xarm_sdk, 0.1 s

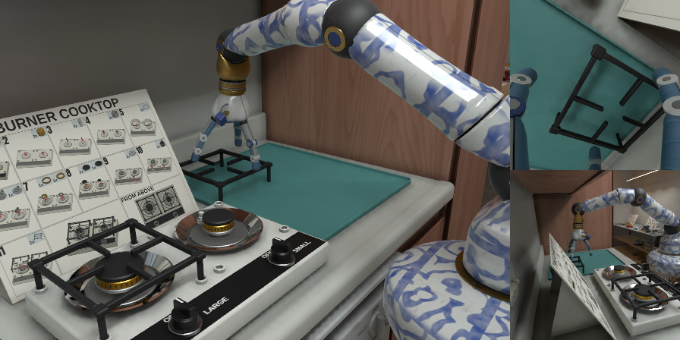R 685 -40 108, 10 0 -100, 99 -3 10, 142, tips 0 -82 147, 71 41 147, -71 41 146. Base. Camera -45 715 472, 61 -71 -36, -76 -65 -2
arm.set_servo_cartesian([684.9, -39.5, 107.6, 174.3, 0.1, 88.5])
arm.set_gripper_position(850)
arm.move_thumb(0.0, -82.3, 146.5)
arm.move_index(71.2, 41.0, 147.0)
arm.move_middle(-71.0, 40.7, 146.3)
base.move(0.0, 0.0, 0.0)

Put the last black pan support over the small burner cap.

arm.set_servo_cartesian([712.7, -64.7, 94.5, 174.1, 0.1, 88.5])
arm.move_thumb(0.0, -82.2, 146.6)
arm.move_index(71.6, 41.5, 146.2)
arm.move_middle(-71.9, 41.3, 146.1)
base.move(-0.1, -0.2, 0.0)
